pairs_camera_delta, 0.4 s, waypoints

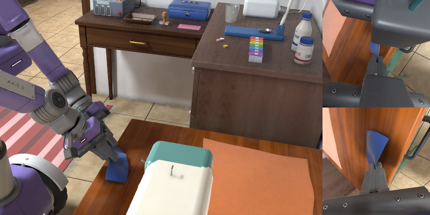R -134 136 943, 61 62 50, -77 60 19, 3. L -143 105 1004, 62 79 -2, -77 61 19, 3. Camera 1390, 3 -86 -51

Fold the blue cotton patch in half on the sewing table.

R: position x=+0 y=+0 z=+0 rotation rx=-0.1 ry=+0.1 rz=+0.0 grip=-2 | L: position x=+0 y=-2 z=-1 rotation rx=+0.2 ry=-0.1 rz=+0.2 grip=+11
